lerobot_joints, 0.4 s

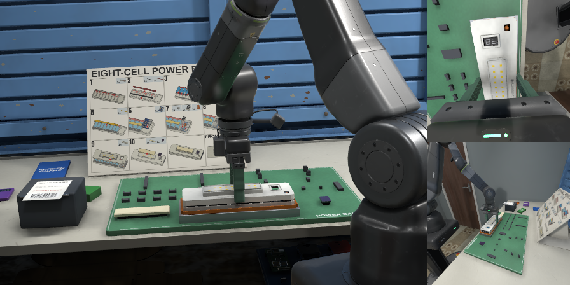R joints -22 41 99 0 40 -55, 489 105 62, 0 0 -100, -97 23 0, 75. Torso joints 474. Camera -613 470 476, 93 -27 -26, -29 -96 -4
{"j1.pos": -22.2, "j2.pos": 40.6, "j3.pos": 99.3, "j4.pos": 0.1, "j5.pos": 40.1, "j6.pos": -54.8, "grip.pos": 68, "t1.pos": 474.4}

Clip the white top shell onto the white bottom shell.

{"j1.pos": -22.1, "j2.pos": 42.0, "j3.pos": 99.3, "j4.pos": 0.2, "j5.pos": 38.8, "j6.pos": -54.9, "grip.pos": 56, "t1.pos": 474.2}
